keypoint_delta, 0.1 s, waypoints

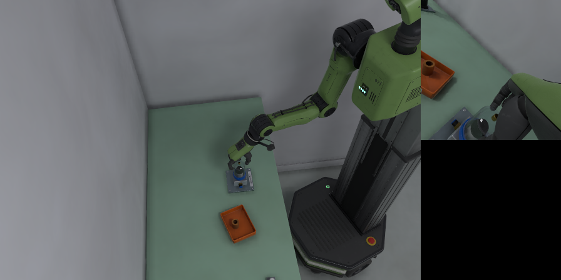R 19 1349 843, 1 100 0, -94 1 -34, 32, tips 14 14 124, 14 78 126, 7 44 64, -11 42 56. Camera 1478, -6 81 59, 100 7 0

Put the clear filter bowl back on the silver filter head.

R500500500515499506485499495t501488500i501512500m500500505r501498505
